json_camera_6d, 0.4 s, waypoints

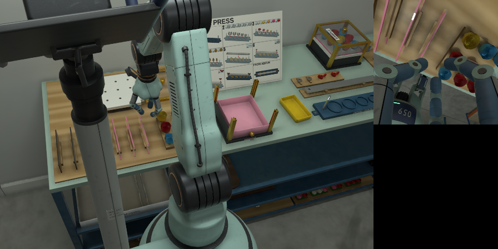R -132 -50 1194, -6 65 76, 95 -19 24, 27, tips 0 -21 146, 19 11 147, -18 11 147. Base. Camera 1030, 7 -65 -75
{"arm": {"position": [-0.132, -0.050, 1.194], "rotation": [-0.303, -0.734, 0.607, 0.951, -0.192, 0.242], "gripper": 0.027, "thumb": [0.000, -0.021, 0.146], "index": [0.019, 0.011, 0.147], "middle": [-0.018, 0.011, 0.147]}, "base": [0.000, 0.000, 0.000]}

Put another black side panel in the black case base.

{"arm": {"position": [-0.281, -0.007, 1.173], "rotation": [-0.303, -0.734, 0.607, 0.950, -0.187, 0.249], "gripper": 0.027, "thumb": [0.000, -0.021, 0.146], "index": [0.019, 0.011, 0.147], "middle": [-0.018, 0.011, 0.147]}, "base": [0.000, 0.000, 0.000]}
